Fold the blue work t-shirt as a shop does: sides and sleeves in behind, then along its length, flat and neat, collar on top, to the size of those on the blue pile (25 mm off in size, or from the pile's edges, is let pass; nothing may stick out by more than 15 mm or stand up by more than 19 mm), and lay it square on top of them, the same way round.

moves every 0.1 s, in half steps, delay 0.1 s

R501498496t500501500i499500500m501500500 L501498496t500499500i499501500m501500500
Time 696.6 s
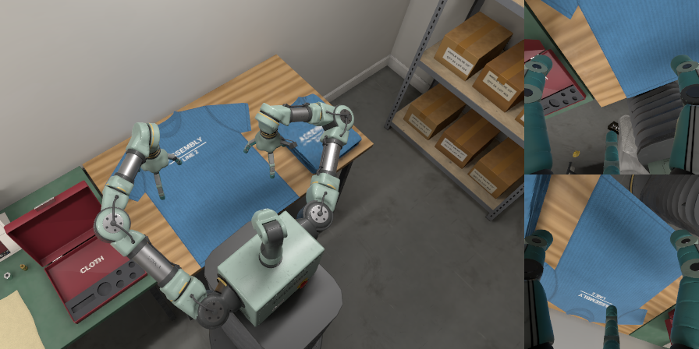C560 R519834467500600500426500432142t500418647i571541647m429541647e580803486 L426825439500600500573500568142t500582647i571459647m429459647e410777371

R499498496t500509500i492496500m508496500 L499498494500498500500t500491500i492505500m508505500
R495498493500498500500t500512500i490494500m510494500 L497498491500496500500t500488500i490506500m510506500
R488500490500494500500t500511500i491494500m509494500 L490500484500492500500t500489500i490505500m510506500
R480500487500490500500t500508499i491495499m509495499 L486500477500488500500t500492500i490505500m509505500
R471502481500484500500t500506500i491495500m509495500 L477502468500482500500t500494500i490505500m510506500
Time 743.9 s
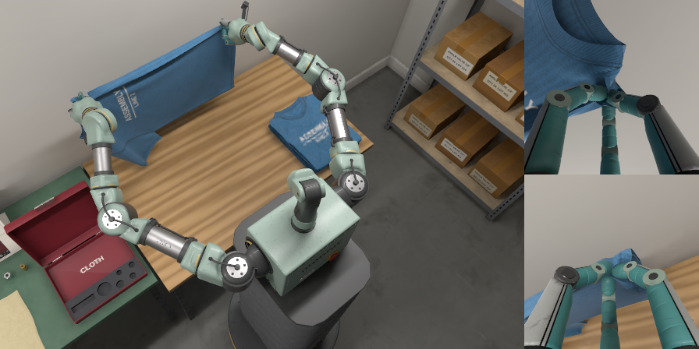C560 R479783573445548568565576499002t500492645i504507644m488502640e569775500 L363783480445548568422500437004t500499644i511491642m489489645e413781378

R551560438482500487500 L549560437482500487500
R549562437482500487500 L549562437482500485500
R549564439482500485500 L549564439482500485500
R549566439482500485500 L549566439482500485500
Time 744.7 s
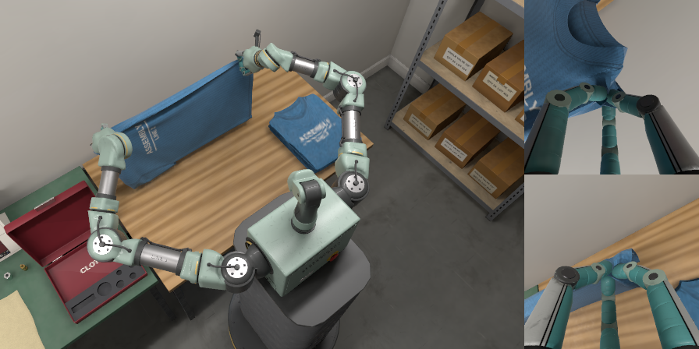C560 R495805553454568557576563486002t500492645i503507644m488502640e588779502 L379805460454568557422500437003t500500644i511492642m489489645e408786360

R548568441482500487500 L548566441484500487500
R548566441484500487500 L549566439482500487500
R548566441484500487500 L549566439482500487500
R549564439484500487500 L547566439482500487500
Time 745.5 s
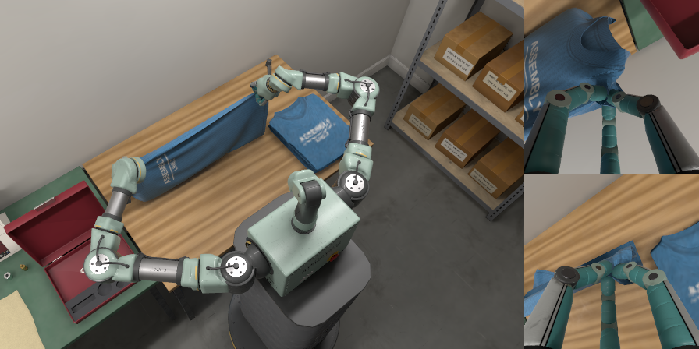C560 R510828534465583543584548475002t500492645i503507644m488502640e600785501 L395828441465583543422500437003t500500644i511492642m489489645e406792347

R541558448486500487500 L541558448486500487500
R538550456488500490500 L536550453488500490500
R533542461489500492500 L531544459489500492500
R526534468491500494500 L526534468491500492500
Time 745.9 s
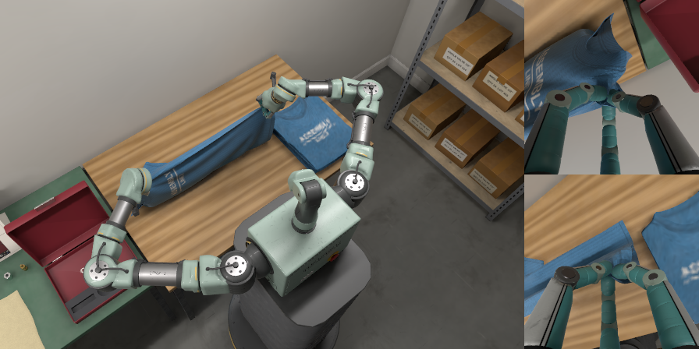C560 R517838526471588537587541472002t500492645i503507644m488502640e604787500 L401838432470588536422500437003t500500644i511492642m489489645e406794343

R521526473493500495500 L521526473
R515518480 L515516482497500495500
R510510488496500497500 L511510486
R507506493 L505504493498500500500
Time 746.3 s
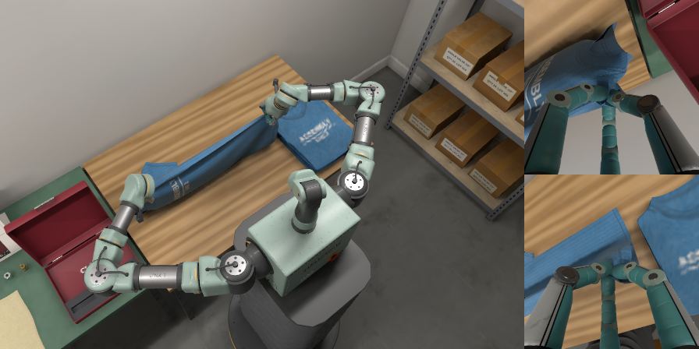C560 R520843522473590533588537470002t500492645i503507644m488502640e607789500 L405842428473590534422500437003t500500644i511492642m489489645e406796340

L503500494498500500500
hold
hold
hold
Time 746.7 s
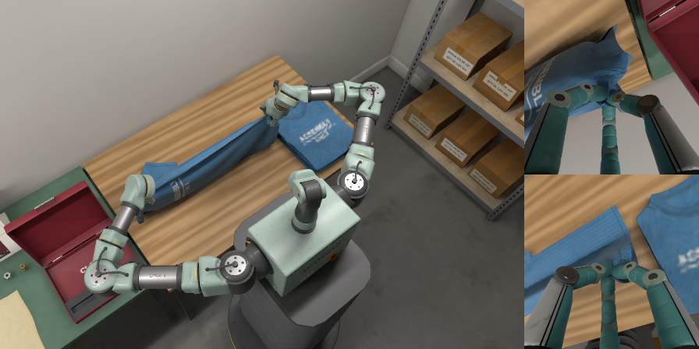C560 R521843521473591532588537470002t500492645i503507644m488502640e607790499 L405843428473591533422500437003t500500644i511492642m489489645e406796340

hold
hold
hold
L500498498
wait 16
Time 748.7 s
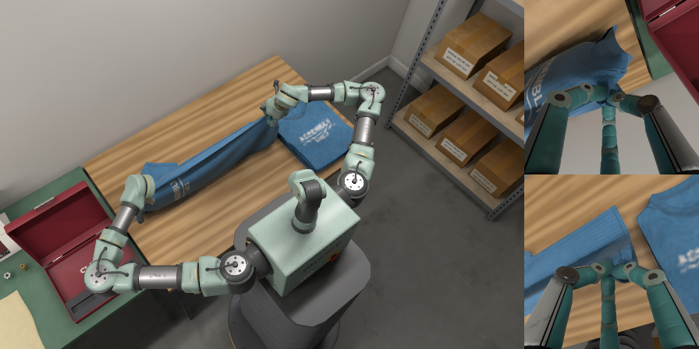C560 R521843521473591532588537470002t500492645i503507644m488502640e607790499 L405843428473591533422500437003t500500644i511492642m489489645e406796340

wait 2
R503496496 L503498496
R505498493 L505498493498500500500
R510500488498500498500 L510500488498500498500
R515502484497500495500 L513502482496500497500
R520506477495500495500 L518506477495500495500
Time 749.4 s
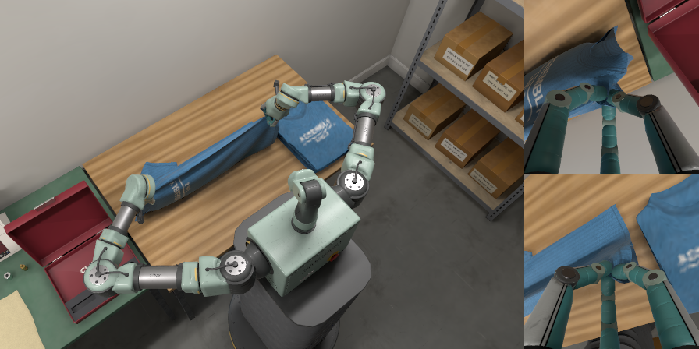C560 R521843521473591532588536470002t500492645i503507644m488502640e607790499 L406843427474591532422500437003t500500644i511492642m489489645e406796340

R523508473493500495500 L523508471493500495500
R526512466491500492500 L526512466491500492500
R531516461489500492500 L531516461489500492500
R536520455489500490500 L534522457489500492500
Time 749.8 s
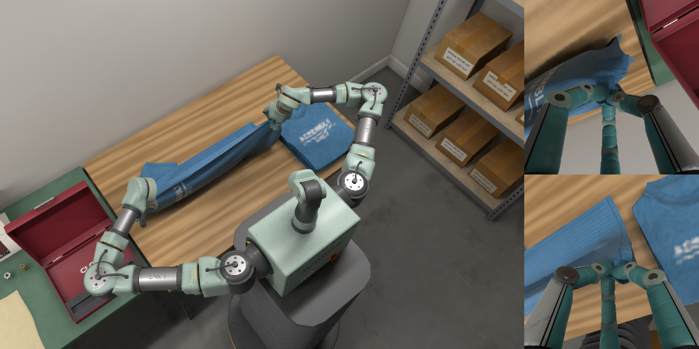C560 R524845517476593529589533469002t500492645i503507644m488501640e609790499 L409845423476593529422500437003t500500644i511492642m489489645e406797338

R538526454489500492500 L536526453489500492500
R538530454489500492500 L539530452489500492500
R538534454491500492500 L537534451491500492500
R536538455491500492500 L536538453491500492500
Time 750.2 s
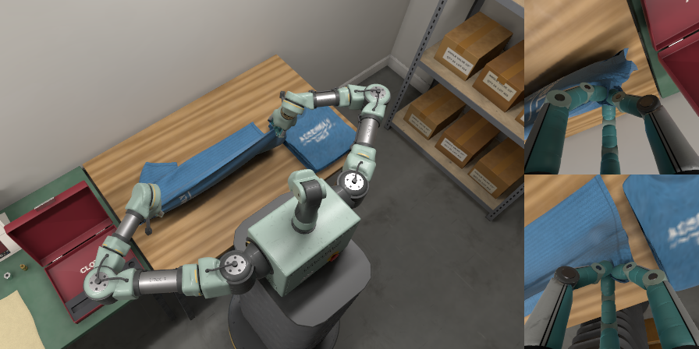C560 R530850509481595523591526467002t500492645i503507644m488502640e612791498 L415849416481595524422500437003t500500644i511492642m489490645e406798335

R536542455493500493500 L534542455493500493500
R534546457493500495500 L534546457493500495500
R533550459493500495500 L531550459493500495500
R533552461493500495500 L533552459493500495500
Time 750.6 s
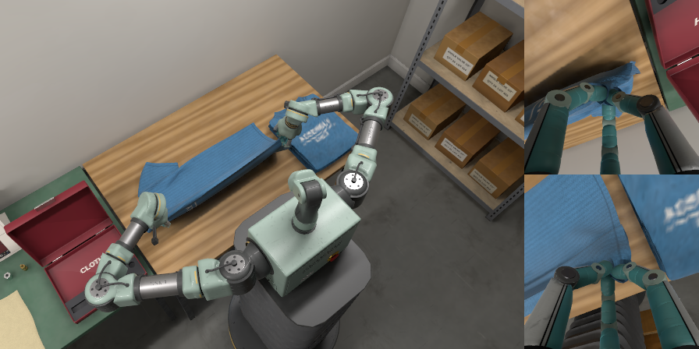C560 R536857502485597519592521466002t500492645i503507644m488501640e615794497 L421857409485597519422500437003t500500644i511492642m489490645e407801331

R533554461495500495500 L533554461493500495500e504518488
R531554461495500495500 L531554461495500495500e505516485
R531556461494500497500 L531554461495500495500
R531554463494500497500 L529554460
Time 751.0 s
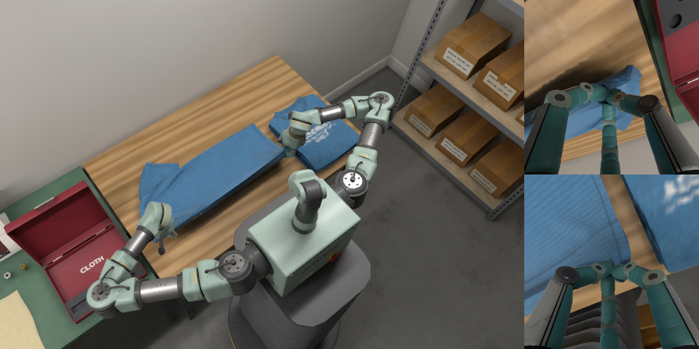C560 R541866496487598516592517466002t500492645i503507644m488501640e618798496 L426866402487598516422500437003t500500644i511492642m489490645e408804328

R531554463494500497500 L529554462494500497500
R531554463 L529554462494500497500
R531554463497500495500 L528554464494500497500
R528554464497500495500 L528554464497500495500
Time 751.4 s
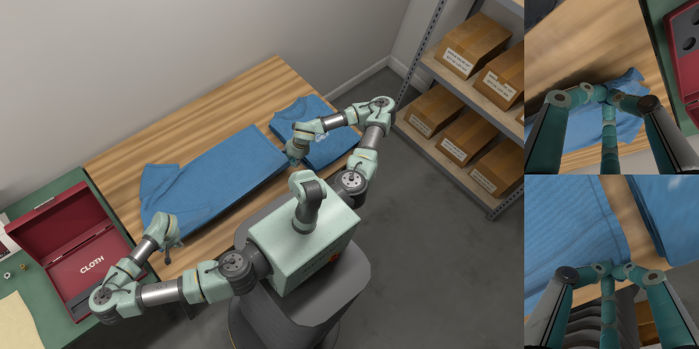C560 R546876490489599513593515465002t500492645i503507644m488501640e620802494 L431875396489599513422500437003t500500644i511492642m489490645e409807325

R528556464495500495500 L528556464496500497500
R528556466 L528556464496500497500
R528556466496500497500e505522495 L528556464496500497500
R525552470e505522495 L526552468496500497500
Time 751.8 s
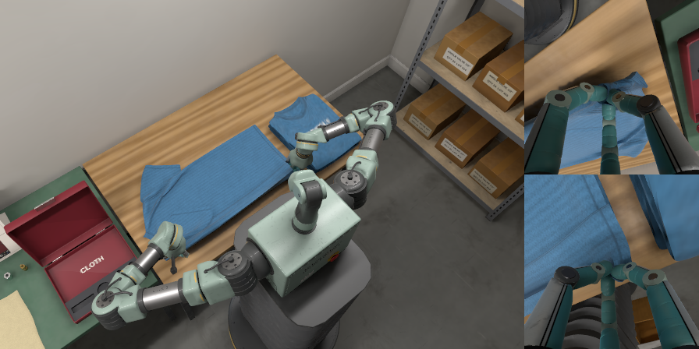C560 R551885484492599510593511465002t500492645i502507644m488501640e621807493 L435885391491599511422500437003t500500644i511492642m489490645e410812323

R523548471498500498500e498518498 L523548471
R520542475 L518542475498500498500
R518536479498500500500 L516536478498500498500
R515528482 L513530482
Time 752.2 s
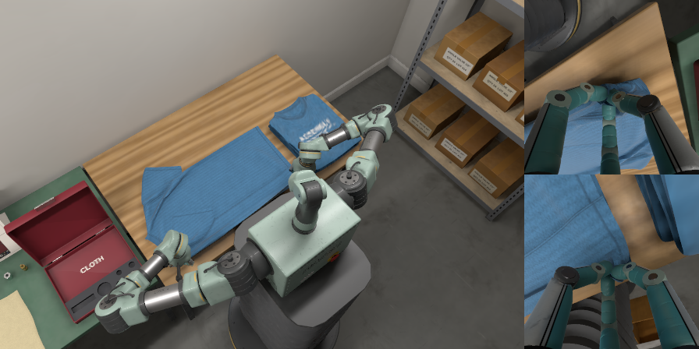C560 R555894479493599509593510465002t500492645i502507644m488501640e622810492 L439894386492599509422500437003t500500644i511492642m489490645e412816321

R511522486498500500500 L511522486
R508514489 L508514489
R505510493 L505508493
L503504494
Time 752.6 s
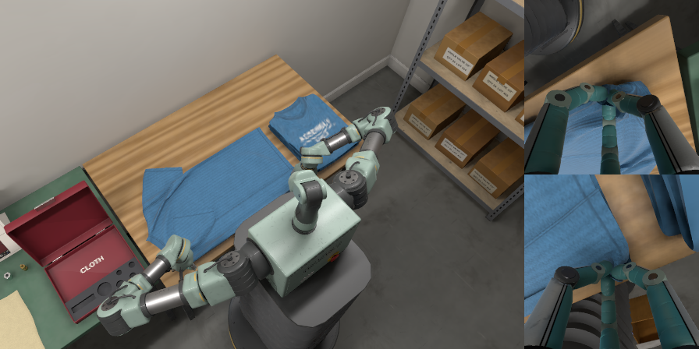C560 R556898477493599508593509465002t500492645i502507644m488501640e622813491 L441898384493599509422500437003t500500644i511492642m489490645e413818320

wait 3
Ri475480475
Rt500519487i481483481m518495490 Lt500484488i483512488m524518481
Rt500501496i499494495m504503500 Lt500505498i497504498m507508494
Rt500482501i519506502m490512506 Lt500520501i512495504m489498501
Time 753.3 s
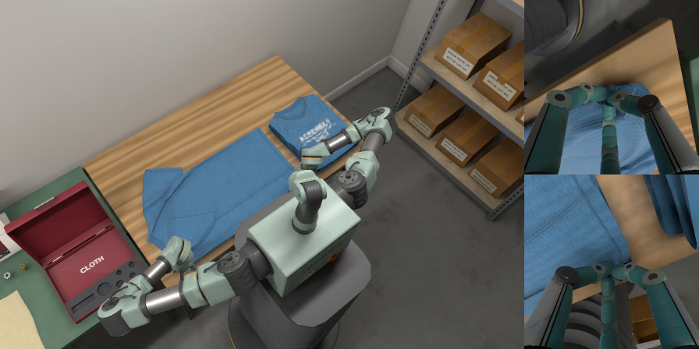C560 R557899476493599508593509465002t500492645i502507644m488501640e622813491 L441899383493599508422500437003t500500644i511492642m489490645e413818320

Rt500478501i524509503m486514506 Lt500524502i515491505m484494502
Rt500478502i524511503m485514505 Lt500528502i517490505m482491503
Rt500491501i512506502m492506502 Lt500515501i508495501m490495501
Ri503502501m497502501 Lt500505500i502499500m497498500
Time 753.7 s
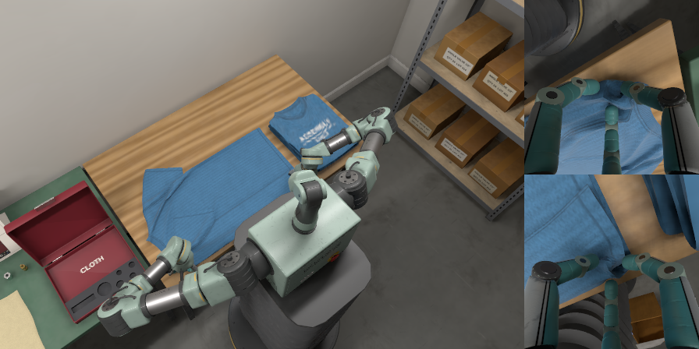C560 R557899476493599508593509465040t500471646i523513646m476514646e622813491 L441899383493599508422500437038t500526646i524486647m476486646e413818320

Lt500500501
Rt500501500 Lt500497500i495503499m505503499
Lt500493498i489506497m511506497
Lt500490496i487507495m513508495
Lt500494498i493504497m508504497
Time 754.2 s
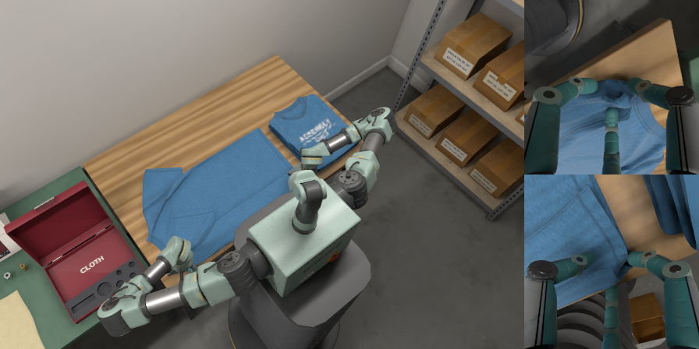C560 R557899476493599508593509465046t500469647i527515647m473516647e622813491 L441899383493599508422500437038t500529646i522487646m477487646e413818320

R502496498 L502496498t500499500i499501500m501501500
R502492498 L502492498t500502502i503499502m497498502
R502484498 L502484498i503498503m496498503
R500476498 L500476498i503498502
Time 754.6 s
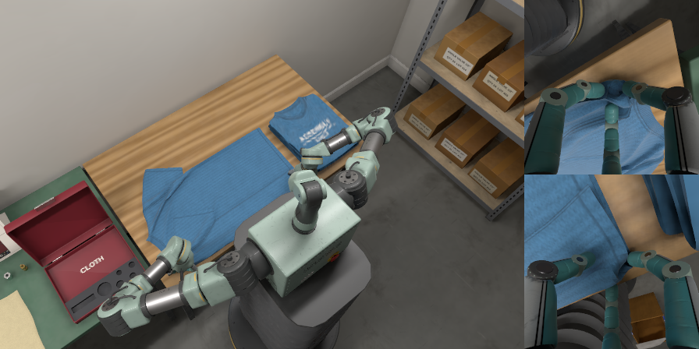C560 R557899476493599508593509465046t500469647i526515647m473516647e623813491 L441899383493599508422500437025t500524645i517491644m483490644e413818320

R500468500 L500466500t500503501i506496502m495497502
R500458500 L498458500t500506501i508495501m493496501
R500450502 L500448502
R497442504 L497442504e491468505
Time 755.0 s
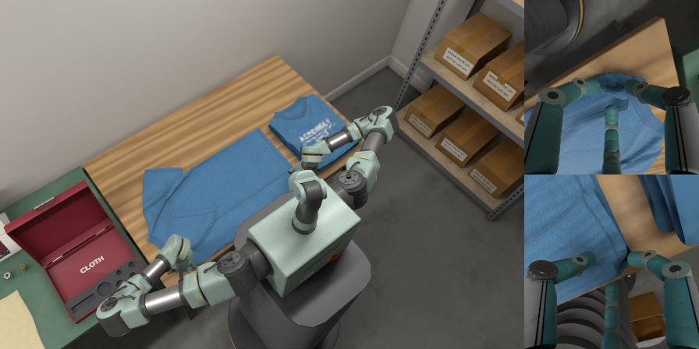C560 R557895477493599508593509465046t500469647i526515647m473516647e623811491 L441894383493599508422500437036t500527646i522487646m478487646e412816319

R492434509 L494434511
R485428518 L487426520
R477422529 L480420533
R469418539 L474416546
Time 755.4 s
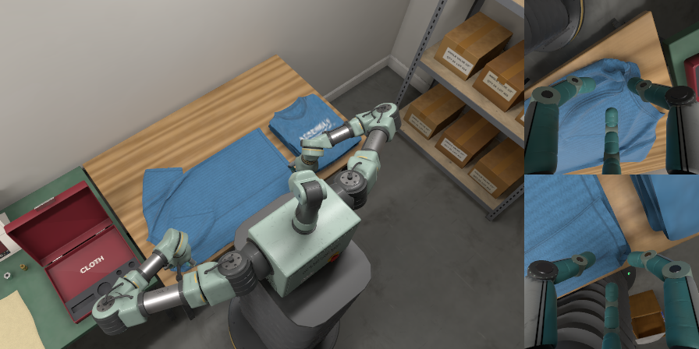C560 R556885478493599508593509465046t500469647i526515647m473516647e625806492 L440884385493599508422500437044t500531647i526485646m474485646e411811320

R461420548 L470420558
R457422552 L467424563
R454428555 L468430568
R452432555502500500500e462466520 L470434568
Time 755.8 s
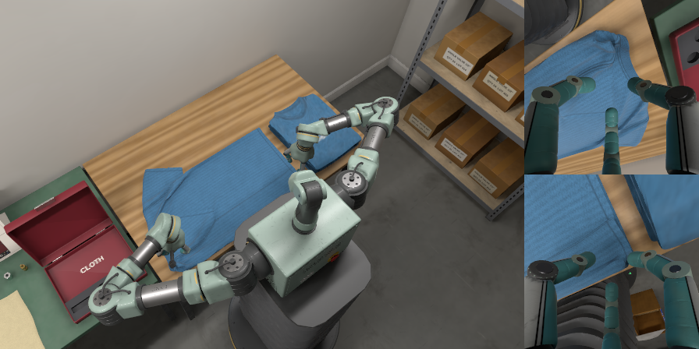C560 R550872485493599508593509465046t500469647i526515647m473516647e622800494 L435871394493599508422500437045t500531647i526484646m474485646e409806326

R452438555504500503500e458466519 L474438571502500502500
R453444553 L476444569503500505500
R455454549506500503500 L479454567505500505500
R458458546506500503500 L481458564505500505500e495480554
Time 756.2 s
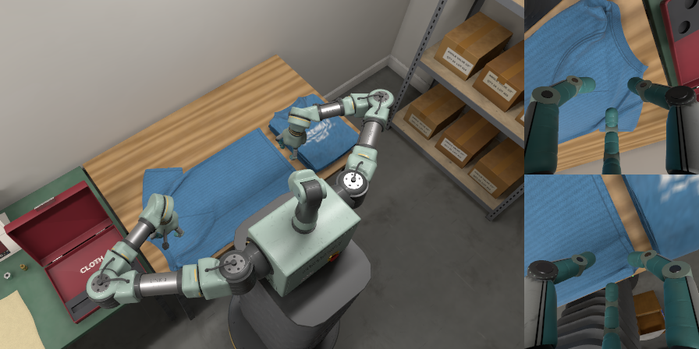C560 R542862495492599509593510465046t500469647i526515647m473516647e616795497 L430861405493599509422500437045t500531647i526484646m474485646e407802336

R461464540505500505500 L484466558506500503500
R463472536 L487474553506500503500
R471480530503500505500 L489480543
R476484524504500503500 L490484535504500503500
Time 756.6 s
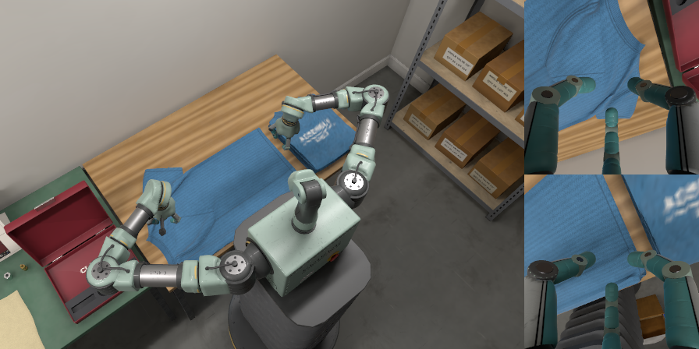C560 R534856502490599511593513465046t500469647i526515647m473516647e610792498 L427855416491599512422500437045t500531647i526484646m474485646e406799344

R483486517 L494486525
R488488512 L497490516502500502500
R493492505502500500500 L499494508502500502500
hold
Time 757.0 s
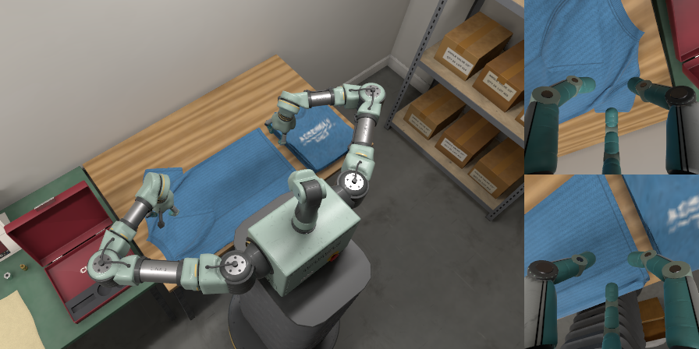C560 R531854506489599513593514465046t500469647i526515647m473516647e608791499 L426853421490599513422500437045t500531647i526484646m474485646e406798348

hold
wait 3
R500498498 L500498498
L499500496
hold
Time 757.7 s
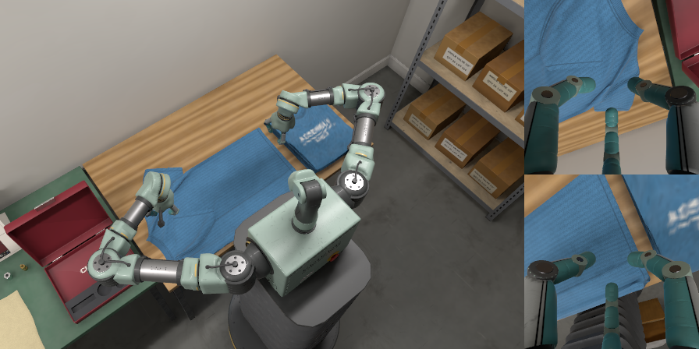C560 R530853507489599513593515465046t500469647i526515647m473516647e607791499 L425853422489598513422500437045t500531647i526484646m474485646e406798348

hold
hold
hold
B501496496
B503485483
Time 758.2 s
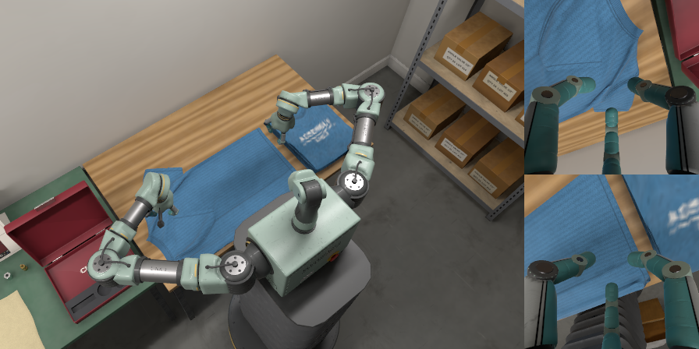C560 R530853506489599513593515465046t500469647i526515647m473516647e607791500 L425854421489598513422500437045t500531647i526484646m474485646e406798348

B506470465
B509456449
B510447440
B510445438
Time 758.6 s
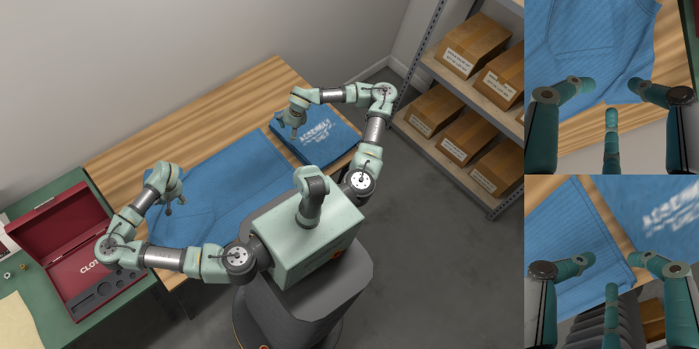C560 R547853514491599515590514458046t500469647i526515647m473516647e624791502 L435854437491598515417501444045t500531647i526484646m474485646e411798368

R503498496 B509451445
L494496487 B508464459
B504481478
R482488485502500498500
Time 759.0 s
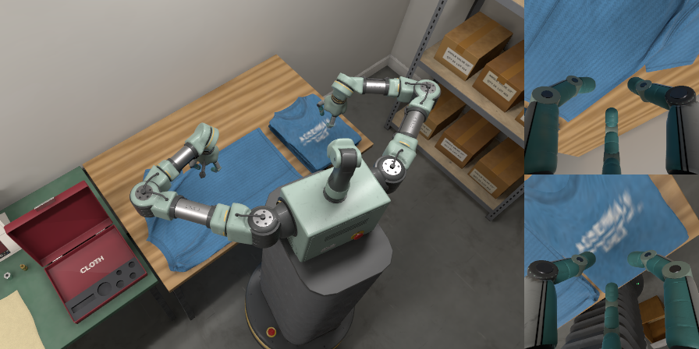C560 R585854529492599515582515445046t500469647i526515647m473516647e657791503 L463853471491599515410499457045t500531647i526484646m474485646e426798402

hold
hold
hold
hold
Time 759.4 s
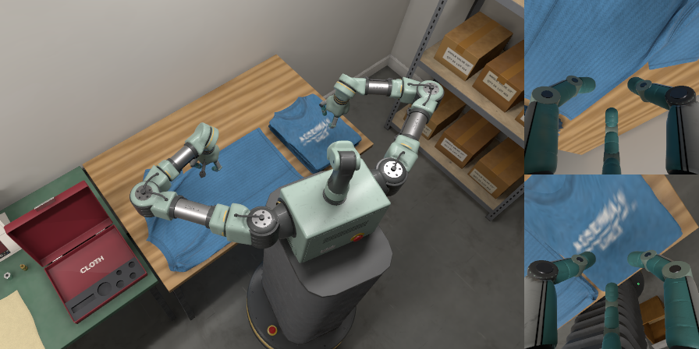C560 R584852527493598516581515444046t500469647i526515647m473516647e658791503 L462854470493598516409501458045t500531647i526484646m474485646e427799404

hold
hold
hold
hold
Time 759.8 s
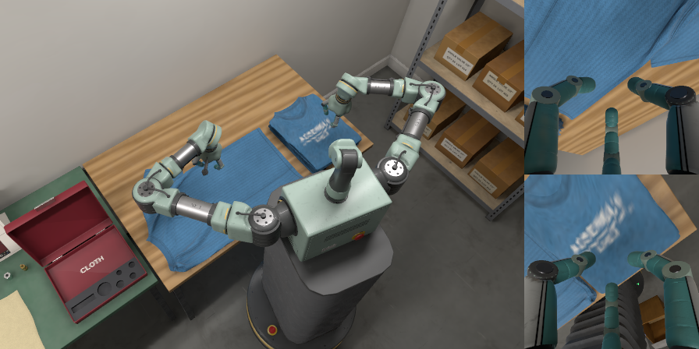C560 R587854529492599515581515444046t500469647i526515647m473516647e659791503 L464853472492599515409500458045t500531647i526484646m474485646e427798405

hold
hold
hold
R500498498t500501500i499499500m501499500 L500498500m501500500
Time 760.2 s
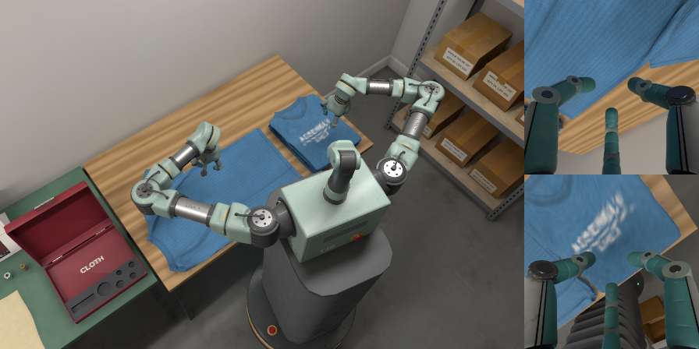C560 R586853528493598516581515444046t500469647i526515647m473516647e659791503 L463853471493598516409500458045t500531647i526484646m474485646e427798405

R494498497500502500500t500505499i493496498m507496498 L494498499500502500500t500494499i493504498m507504498
R484498497500506502500t500503500i498499500m502498500 L484498497500504502500t500497500i498502500m502501500
R474498498500510502500t500506498i492496497m507496497 L476498496500508502500t500494498i493505497m507504497
R464498500497512504500t500499501i502501501m499501501 L468500499499510504500t500501501i501499501m498499501
